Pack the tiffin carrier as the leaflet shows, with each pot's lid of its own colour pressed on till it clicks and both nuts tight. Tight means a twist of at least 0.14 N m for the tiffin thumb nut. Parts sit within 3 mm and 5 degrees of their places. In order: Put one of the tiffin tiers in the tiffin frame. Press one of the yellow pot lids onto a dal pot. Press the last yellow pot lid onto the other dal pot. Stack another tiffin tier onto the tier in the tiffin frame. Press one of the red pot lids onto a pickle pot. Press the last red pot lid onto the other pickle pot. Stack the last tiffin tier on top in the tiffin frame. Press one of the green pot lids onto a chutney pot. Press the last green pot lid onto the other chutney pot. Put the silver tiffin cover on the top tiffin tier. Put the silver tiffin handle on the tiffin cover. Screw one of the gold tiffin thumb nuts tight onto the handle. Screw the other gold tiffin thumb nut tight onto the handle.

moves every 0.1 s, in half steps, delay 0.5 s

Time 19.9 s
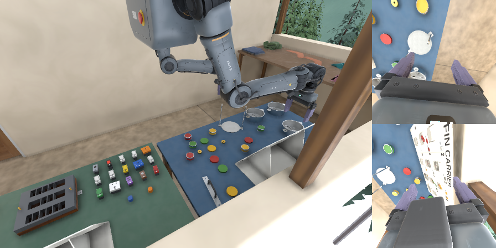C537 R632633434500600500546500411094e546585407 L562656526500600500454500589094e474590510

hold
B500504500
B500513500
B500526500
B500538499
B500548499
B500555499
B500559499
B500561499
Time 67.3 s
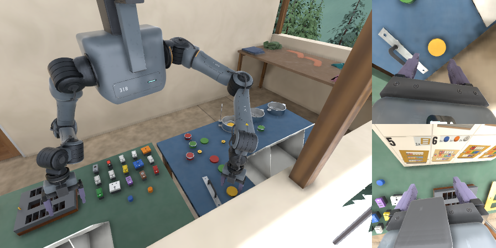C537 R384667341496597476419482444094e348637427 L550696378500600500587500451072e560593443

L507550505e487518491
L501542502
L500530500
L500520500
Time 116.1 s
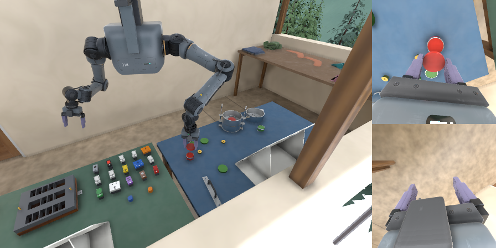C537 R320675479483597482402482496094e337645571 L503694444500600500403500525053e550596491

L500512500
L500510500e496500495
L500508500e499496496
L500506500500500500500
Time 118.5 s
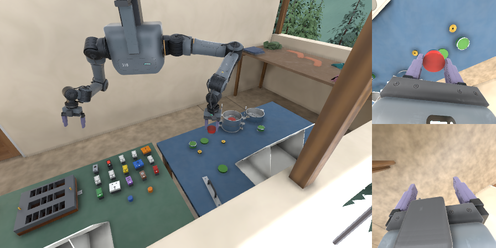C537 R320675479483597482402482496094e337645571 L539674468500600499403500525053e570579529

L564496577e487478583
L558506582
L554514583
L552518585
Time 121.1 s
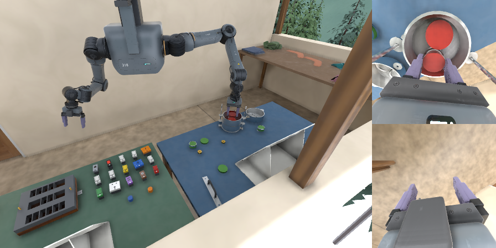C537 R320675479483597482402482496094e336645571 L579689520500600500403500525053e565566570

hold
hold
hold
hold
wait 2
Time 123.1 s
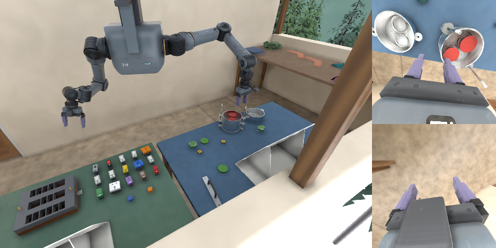C537 R320675479483597482402482496094e337645571 L597671529500600500422500438035e560565582

L545548549500412500500
L542546548500424500500
L533534538502446499500
L520522523500468497500
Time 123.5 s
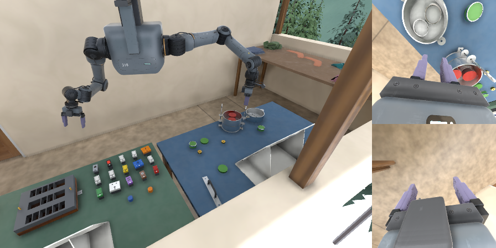C537 R320675479483597482402482496094e337645571 L608678540499600500484500401034e561572581

L509512511500486497500
hold
hold
hold
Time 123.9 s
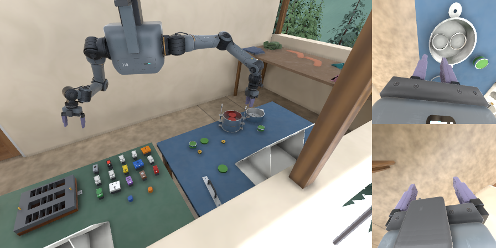C537 R320675479483597482402482496094e337645571 L617687549499600500541500409034e562578578

L498508501
L497520503
L497534503498500501500
L497544503
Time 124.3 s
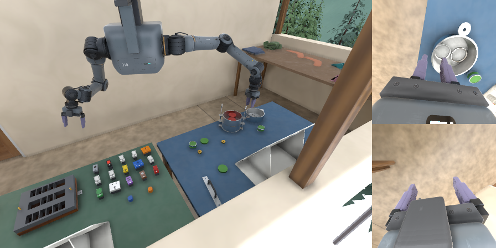C537 R320675479483597482402482496094e337645571 L620690552500600500554500416034e562580577

L498544501e506526482
L500538500e504530486
L502526499e499526493
L500516500e497526500
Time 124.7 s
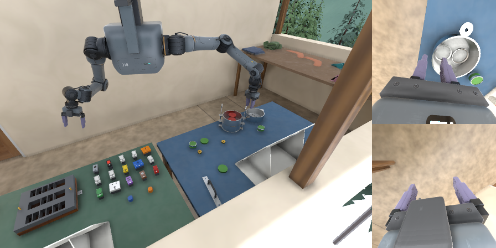C537 R320675479483597482402482496094e337645571 L619695553500600500554500416034e563582576

hold
hold
L500500500
L500500500500500500466
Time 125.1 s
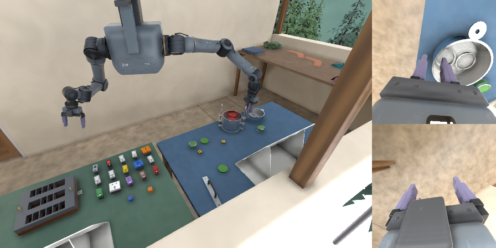C537 R320676479483597482402482496094e336645571 L619703553500600500554500416034e563587573

hold
hold
hold
hold
hold
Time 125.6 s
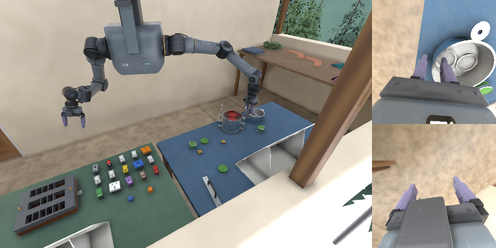C537 R320675479483597482402482496094e336645571 L619704553500600500554500416034e563590573

hold
hold
hold
hold
L500482500500500500500
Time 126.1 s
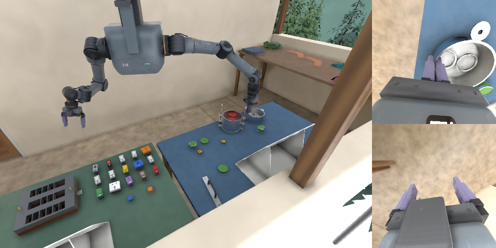C537 R320675479483597482402482496094e336645571 L619704553500600500554500416007e563590573

L499458498500504500500
L490428498500520500500
L477404498500540500500e483444554
L459398496500554500500
L441400490498564501500
L430404486498568501500
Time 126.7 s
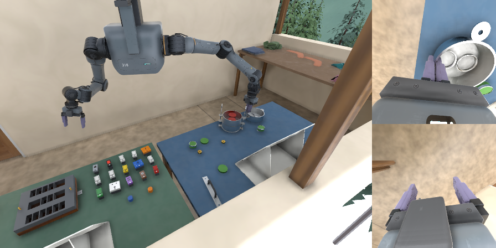C537 R320675479483597482402482496094e336645571 L619701553500600500553500415007e562587575

L427408483498564501500e461446550
L427412476498550501500e465438536
L426416469498536501500e470434523
L435432461500518503500e483436504
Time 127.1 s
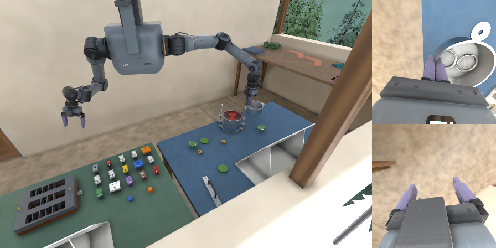C537 R320675479483597482402482496094e337645571 L612681552500600501523501403007e557573588

L444452451e495458494
L452480436498500501500
L461504428
L473512441
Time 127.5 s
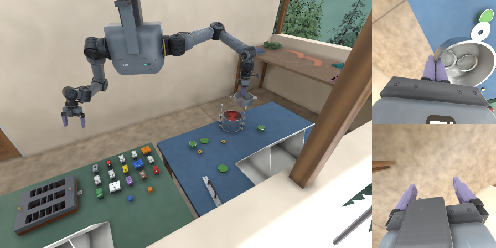C537 R320675479483597482402482496094e336645571 L596660548500600500479500402007e549558596

L486512462
L494506481
hold
hold
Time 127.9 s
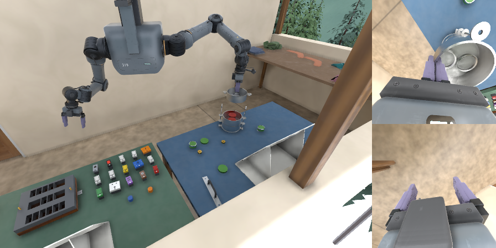C537 R320676479483597482402482496094e336645571 L585652538500600500475500403007e549553594

hold
L500510500
L502524499
L502540499
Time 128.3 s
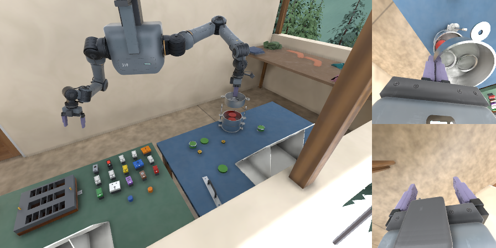C537 R320675479483597482402482496094e336645571 L581654528500600500475500403007e554555589

L500548500e511518488
L500542500e507518496
L500528500
L500518500
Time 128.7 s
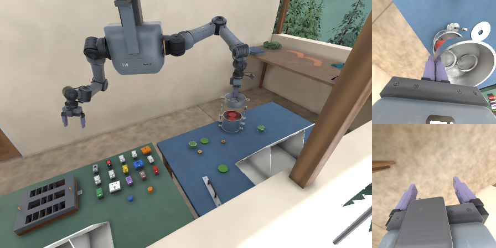C537 R320675479483597482402482496094e336645571 L581657528500600500475500403007e554556588

L500514500
L500510500
L500508500
hold
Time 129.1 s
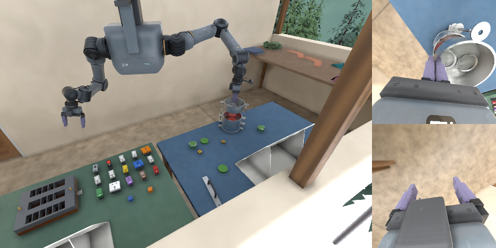C537 R320675479483597482402482496094e336645571 L581665528500600500475500403007e556559587

hold
hold
L500512497
L500524497
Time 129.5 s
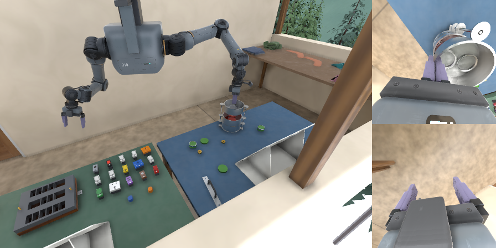C537 R320675479483597482402482496094e337645571 L581669528500600500475500403007e557560586

L502518499
L501506502
L501502502
L498504501
L498510501
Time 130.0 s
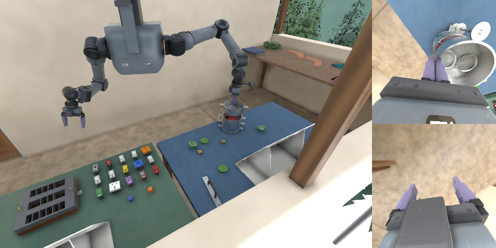C537 R320675479483597482402482496094e337645571 L581670528500600500475500403007e558560585

L498518501
L497524500
L498528501
L498524501
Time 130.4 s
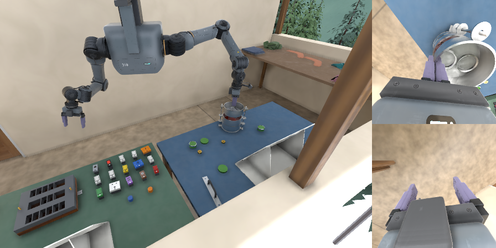C537 R320675479483597482402482496094e337645571 L581673528500600500475500403007e558561584

L499518498
hold
hold
hold
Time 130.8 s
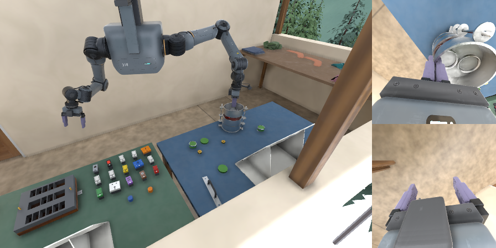C537 R320676479483597482402482496094e337645571 L582675528501600498475498403007e558561584

L500500497
L500498497
L502494499
L502492499
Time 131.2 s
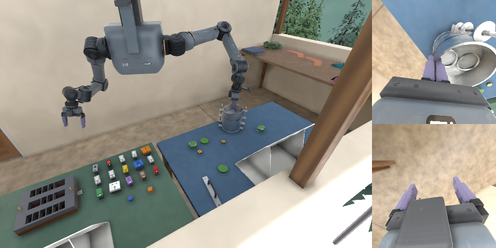C537 R320676479483597482402482496094e337645571 L581679528499600500474500403007e560562581

L502494499e497504505
Le497506508
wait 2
L500498500500498506500
L498496501502500511500
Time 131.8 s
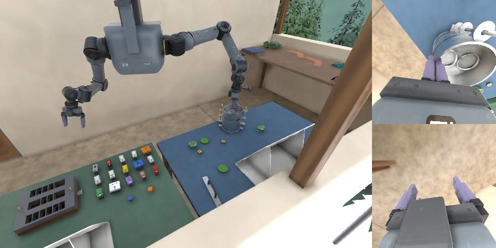C537 R320675479483597482402482496094e336645571 L581678528500600500474500403007e560562582

L498494501506500513500
L497496500505500512500
L499502498
L500506500500500503500
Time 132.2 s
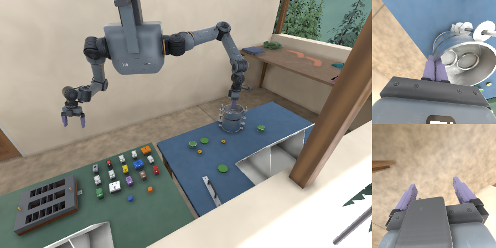C537 R320675479483597482402482496094e337645571 L581678528499600500474500403007e560563582

L500508500
L500506500
hold
L500500500
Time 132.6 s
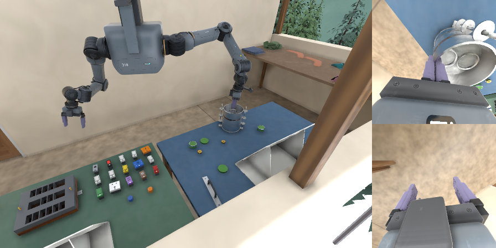C537 R320675479483597482402482496094e337645571 L581677528491600504474501403007e561563579

hold
hold
L502500499500500500519
hold
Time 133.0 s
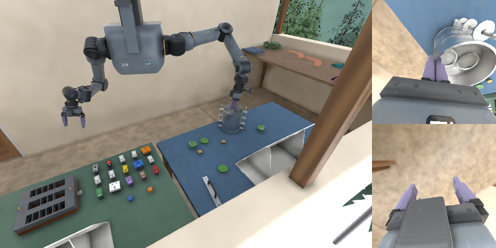C537 R320675479483597482402482496094e337645571 L581678528490599504474501403007e562564578

hold
hold
hold
hold
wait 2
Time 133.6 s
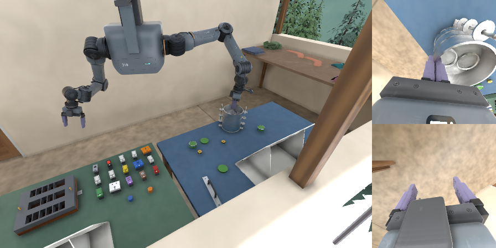C537 R320675479483597482402482496094e337645571 L581679528490599504474501403007e562564578

L498480501
L498458501
L499442498500504500500
L492436491500510500500e489486515
L478450471502518499500e498494501
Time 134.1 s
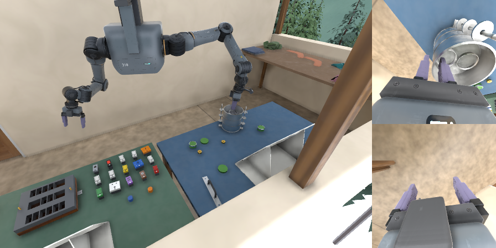C537 R320675479483597482402482496094e337645571 L581679528490599504474501403026e562564578

L461470452500528497540e508502485
L443484431499542498540e520500462
L431494420499552498540e527496442
L424502415497558497540
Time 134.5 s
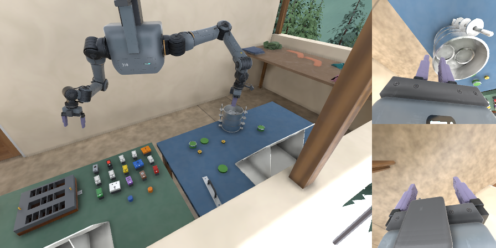C537 R320675479483597482402482496094e337645571 L580668528490599504472501404026e559560582

L420510416496564498540
L418522420496566498535
L419536425496568498500
L423552432496568498500
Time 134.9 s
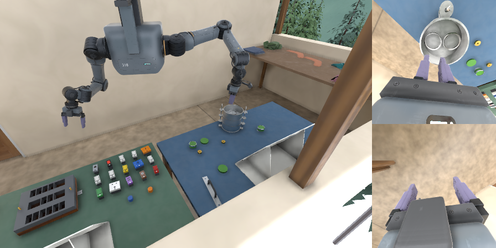C537 R320675479483597482402482496094e336645571 L572662518492600505453501412026e561560578

L428566438494566500500
L434576446494560500500
L438580450494556500500
L442578455496550501500
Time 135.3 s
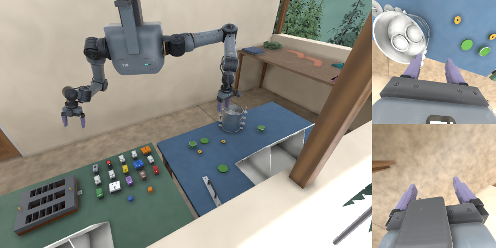C537 R320675479483597482402482496094e336645571 L555665500497600505417501444066e568564561

L448572461497540500500
L464552473497526500500e488530450
L480530483498514501500e492512470
L493512492e496508490
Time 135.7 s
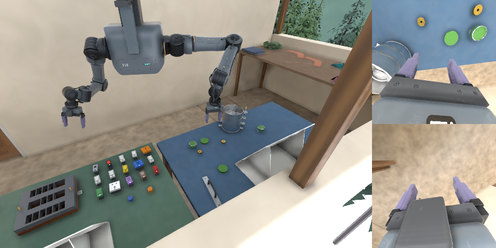C537 R320675479483597482402482496094e336645571 L538679486500600503400500492072e571576540

L497504500
L500500500
hold
hold
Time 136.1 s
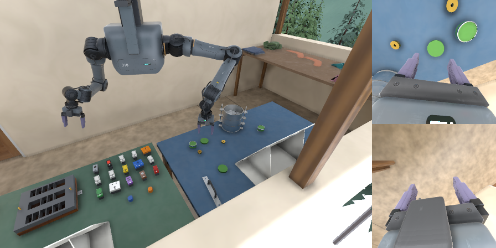C537 R320675479483597482402482496094e336645571 L527695477500600500403500524072e568587524

hold
L500508500
L500520500
L501534502500502500500
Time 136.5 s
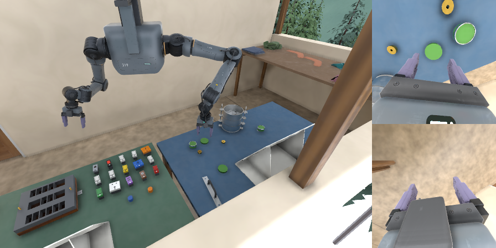C537 R320675479483597482402482496094e336645571 L526696476500600500403500525072e567588524

L501544502
L500544500
L500538500
L500526500
L500516500
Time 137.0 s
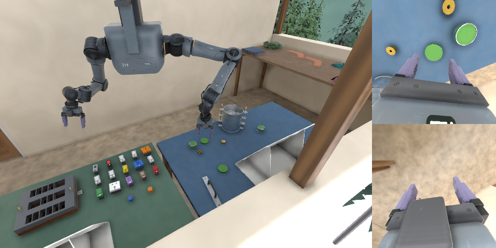C537 R320675479483597482402482496094e336645571 L526698476500600500403500525072e567589523

hold
L500502500
L500500500499500498460
L500500500499500498460
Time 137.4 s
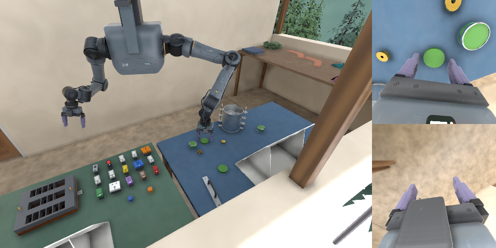C537 R320675479483597482402482496094e336645571 L526708477500600501403500526072e565593520

L500500500500500500460
hold
L500500500500500500460
L500500500500500500490
